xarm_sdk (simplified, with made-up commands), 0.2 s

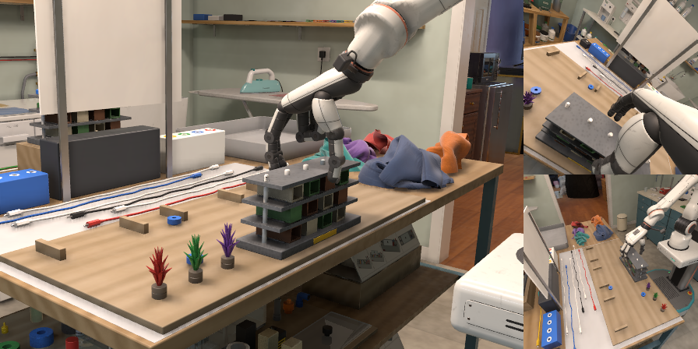R 520 57 995, 1 -3 -100, 100 1 1, 101, tips 21 5 177, 34 127 178, 9 127 178, -14 58 90, -31 57 81. Base. Camera -74 975 1233, 59 -78 -23, -79 -61 3
arm.set_servo_cartesian([520.3, 56.5, 994.5, 179.4, 1.6, 90.5])
arm.set_gripper_position(630)
arm.move_thumb(21.5, 4.8, 176.8)
arm.move_index(33.9, 127.2, 178.0)
arm.move_middle(9.2, 127.2, 178.0)
arm.move_ring(-14.3, 58.0, 90.5)
arm.move_little(-30.7, 56.6, 81.1)
base.move(0.0, 0.0, 0.0)

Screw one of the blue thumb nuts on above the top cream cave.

arm.set_gripper_position(632)
arm.move_thumb(21.5, 5.0, 176.7)
arm.move_index(33.8, 127.4, 178.0)
arm.move_middle(9.2, 127.5, 178.1)
arm.move_ring(-14.3, 57.8, 92.6)
arm.move_little(-30.7, 56.3, 82.4)
base.move(-0.1, 0.0, 0.0)
